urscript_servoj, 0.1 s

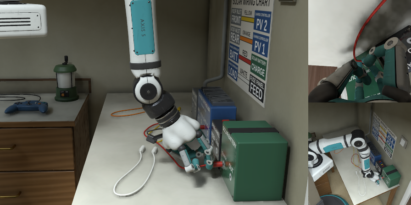R joints 46 67 108 -23 -31 3, 481 -358 42, 52 -25 -82, 74 -35 58, 21, tips 0 28 100, 26 -8 108, 9 10 147, -9 10 148, -25 -8 109. Torso joints 880. Base. Camera -28 -1052 456, 45 85 -28, 89 -46 0
servoj([0.7976, 1.1718, 1.8850, -0.4051, -0.5358, 0.0536])
rq_move(221)
set_thumb([0.000, 0.028, 0.100])
set_index([0.026, -0.008, 0.108])
set_middle([0.009, 0.010, 0.147])
set_ring([-0.009, 0.010, 0.148])
set_little([-0.025, -0.008, 0.109])
set_torso([0.880])
set_base([0.000, 0.000, 0.0000])

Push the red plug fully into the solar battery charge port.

servoj([0.7969, 1.1696, 1.8749, -0.4142, -0.5223, 0.0643])
rq_move(247)
set_middle([-0.003, 0.005, 0.141])
set_ring([0.002, 0.010, 0.144])
set_base([0.000, 0.000, 0.0001])
